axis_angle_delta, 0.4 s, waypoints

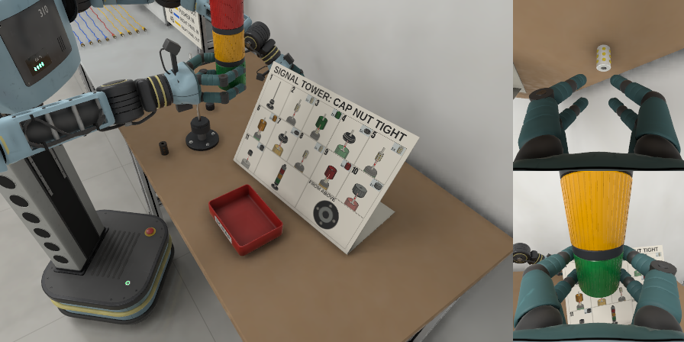R 583 -81 346, 80 61 0, 61 -80 0, 48, tips 18 -32 131, 19 33 131, -19 33 131, -19 -32 131. L 723 303 84, 66 -11 -74, 15 99 -1, 30, tips 18 23 131, 19 -23 131, -19 -23 131, -19 23 131. Base. Camera 724 -710 691, -10 71 -70, 99 14 0

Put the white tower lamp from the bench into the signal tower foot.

right position: -0.1 0.0 0.1; rotation: 0.19 -0.65 0.74 0.1; gripper: 3.4; thumb: 0.0 3.2 -1.0; index: 0.0 -5.0 -2.9; middle: 0.0 -5.0 -2.6; ring: 0.0 4.9 -2.7
left position: 2.2 0.8 -0.2; rotation: 0.04 -0.13 0.99 3.2; gripper: 3.0; index: 0.0 0.0 0.0; middle: 0.0 0.0 0.0; ring: 0.0 -0.1 0.0
base: 0.0 0.0 0.0
